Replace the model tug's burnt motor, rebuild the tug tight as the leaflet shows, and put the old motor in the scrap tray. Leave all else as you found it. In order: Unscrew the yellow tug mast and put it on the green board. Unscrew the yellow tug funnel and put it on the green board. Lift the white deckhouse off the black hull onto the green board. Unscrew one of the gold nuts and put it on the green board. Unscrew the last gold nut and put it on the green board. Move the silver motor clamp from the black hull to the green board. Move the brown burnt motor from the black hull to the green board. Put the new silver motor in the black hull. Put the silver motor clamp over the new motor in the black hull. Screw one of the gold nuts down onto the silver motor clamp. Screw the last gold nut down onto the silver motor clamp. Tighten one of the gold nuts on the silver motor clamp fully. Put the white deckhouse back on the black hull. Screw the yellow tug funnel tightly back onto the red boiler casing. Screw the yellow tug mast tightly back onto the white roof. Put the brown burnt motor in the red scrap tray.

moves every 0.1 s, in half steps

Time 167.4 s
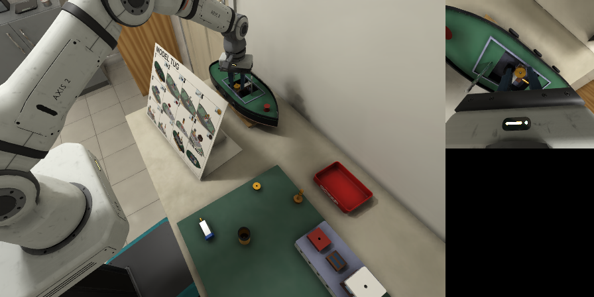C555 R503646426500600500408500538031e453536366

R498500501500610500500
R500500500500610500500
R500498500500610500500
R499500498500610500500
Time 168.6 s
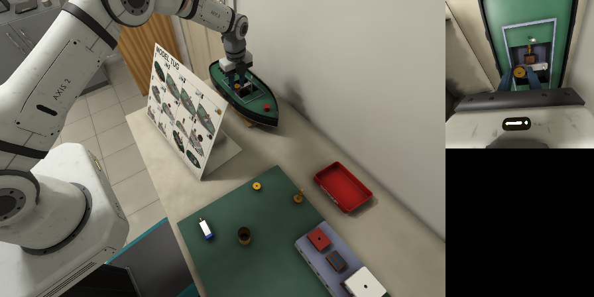C555 R503646426500600500589500546031e453536366

R499500498500592500500
R499498498500572500500
R500498500500542500500
hold
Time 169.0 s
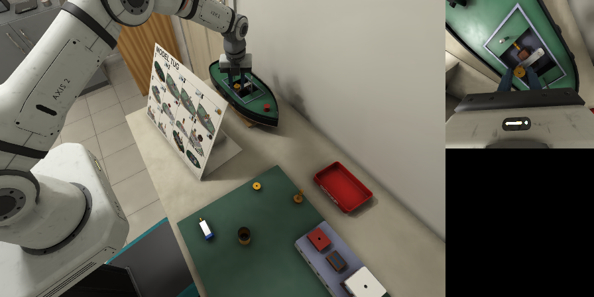C555 R503646426500600501599500486031e453536366

R500500500
R500500500500500500485
hold
hold
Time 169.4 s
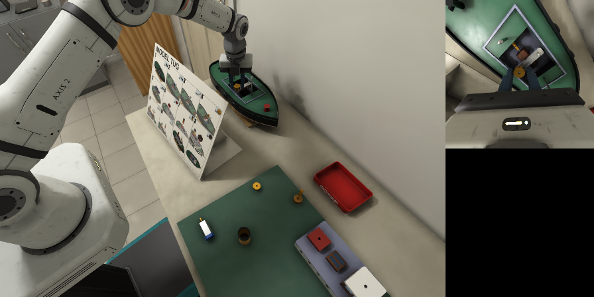C555 R503646426499600501599501485025e453536366

hold
hold
hold
R502500499499496498500
R502500499499474498490
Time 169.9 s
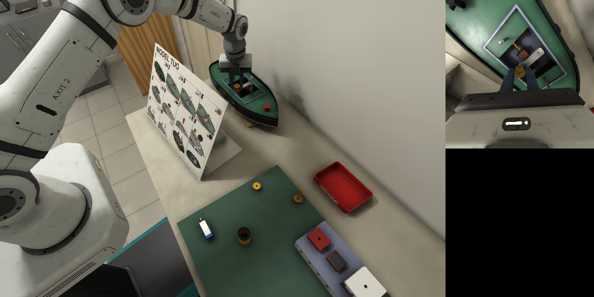C555 R503646426500600500599500486024e453536366

R502500499500446500500
R502500499500418500500
R502500499501400497500
R500500500502390499500
